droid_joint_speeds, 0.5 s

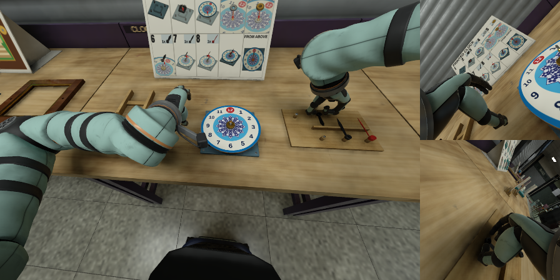R joints 146 55 -134 99 132 -100 173, 587 -271 6, 0 0 -100, 6 -100 0, 13, tips 14 22 90, 14 58 91, 5 36 62. L joints 85 56 -53 139 72 -134 133, 547 113 46, 45 2 -89, -89 -3 -45, 60, tips 13 -3 104, 18 -75 105, 4 -75 105. Torso joints 78. Base. Camera 273 9 327, 53 8 -84, 10 -99 -4

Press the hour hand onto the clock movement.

[-0.01, 0.00, 0.00, 0.00, -0.01, 0.01, 0.00, 0.84, 0.000, 0.000, 0.000, 0.000, 0.000, 0.000, 0.000, 0.000, 0.000, 0.00, 0.00, 0.00, 0.00, 0.00, 0.00, 0.00, 0.26, 0.000, 0.000, 0.000, 0.000, 0.000, 0.000, 0.000, 0.000, 0.000, 0.000, 0.000, 0.000, 0.000]
